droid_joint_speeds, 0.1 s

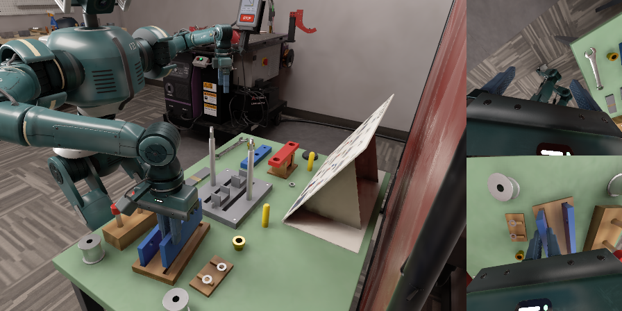R joints 94 40 -103 74 -84 81 -69, 560 -271 92, 0 -1 -100, -98 -20 0, 12. L joints 94 117 -78 136 -80 102 -114, 210 430 181, 0 0 -100, 71 -71 0, 110. Torso joints 353. Base. Camera 897 -572 522, -47 74 -49, 84 54 1

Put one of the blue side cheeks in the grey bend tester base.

[0.10, 0.00, -0.02, 0.00, 0.06, 0.06, -0.01, 1.00, -0.03, 0.04, -0.12, 0.03, -0.10, -0.12, -0.03, 0.00, 0.034, 0.000, 0.000, 0.00]
